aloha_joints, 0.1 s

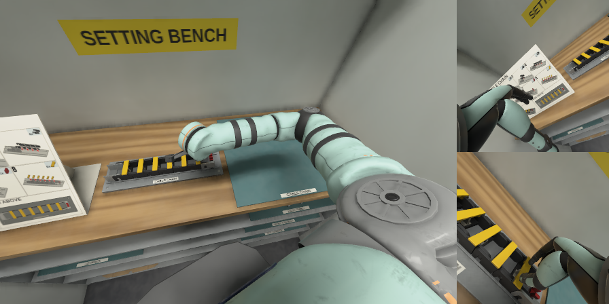R joints 60 47 -65 118 72 -117 134, 467 -137 63, 0 0 -100, 95 -30 0, 11, tips 13 23 105, 12 56 105, 5 37 63. L joints -19 90 50 142 114 -97 78, 321 339 265, 0 0 -100, -100 -1 0, 81, tips 13 10 103, 18 -89 104, 3 -90 105. Torso joints 280. Base. Head -29 47. Camera 105 -39 542, 53 -33 -78, -48 -87 4
[-0.331, 1.571, 0.865, 2.476, 1.985, -1.690, 1.364, 1.00, 0.013, 0.010, 0.103, 0.018, -0.089, 0.104, 0.003, -0.090, 0.105, 1.054, 0.819, -1.129, 2.055, 1.250, -2.049, 2.341, 0.13, 0.013, 0.023, 0.105, 0.012, 0.056, 0.105, 0.005, 0.037, 0.063, 0.280, 0.000, 0.000, 0.000, -0.506, 0.821]

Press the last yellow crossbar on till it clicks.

[-0.329, 1.578, 0.857, 2.471, 1.980, -1.682, 1.363, 1.00, 0.013, 0.010, 0.103, 0.018, -0.089, 0.104, 0.003, -0.090, 0.105, 1.039, 0.812, -1.137, 2.038, 1.220, -2.026, 2.326, 0.13, 0.013, 0.023, 0.105, 0.012, 0.055, 0.105, 0.005, 0.037, 0.063, 0.280, 0.000, 0.000, 0.000, -0.505, 0.821]
